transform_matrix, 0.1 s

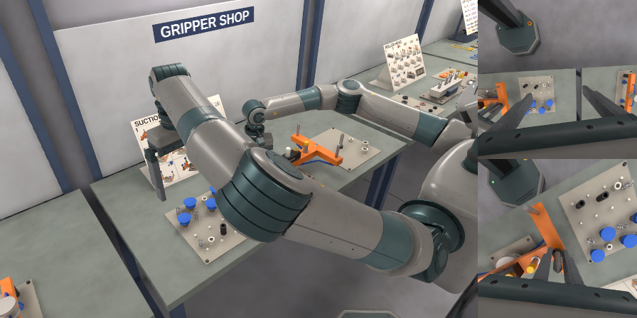R 665 102 124, 0 0 -100, 65 76 0, 25. L 544 472 375, 0 0 -100, 0 100 0, 128. Base. Camera 9 785 887, 59 -55 -59, -69 -73 -2
right matrix: -0.764 0.645 -0.002 0.665 0.645 0.764 -0.001 0.102 0.001 -0.002 -1.000 0.124; gripper: 0.025
left matrix: -1.000 -0.002 0.001 0.544 -0.002 1.000 -0.001 0.472 -0.001 -0.001 -1.000 0.375; gripper: 0.128
base: 0.000 0.000 0.000

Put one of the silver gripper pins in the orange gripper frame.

right matrix: -0.764 0.645 -0.002 0.664 0.645 0.764 -0.001 0.103 0.001 -0.003 -1.000 0.118; gripper: 0.000
left matrix: -1.000 -0.002 0.001 0.544 -0.002 1.000 0.001 0.472 -0.001 0.001 -1.000 0.375
